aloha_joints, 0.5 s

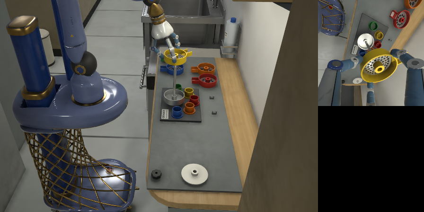R joints 3 -11 8 117 -2 57 14, 426 25 1131, 29 -3 -96, 95 -13 29, 85, tips 0 -30 146, 53 29 147, -53 29 147. Torso joints 530. Base. Camera 433 -1151 1742, -3 80 -60, 100 4 0
[0.049, -0.185, 0.139, 2.040, -0.038, 0.993, 0.240, 0.60, 0.000, -0.030, 0.146, 0.053, 0.029, 0.147, -0.053, 0.029, 0.147, 0.530, 0.000, 0.000, 0.000]

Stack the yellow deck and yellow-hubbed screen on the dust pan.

[0.049, -0.171, 0.148, 2.080, -0.055, 0.932, 0.259, 0.49, 0.000, -0.026, 0.145, 0.040, 0.023, 0.147, -0.041, 0.024, 0.147, 0.530, 0.000, 0.000, 0.000]
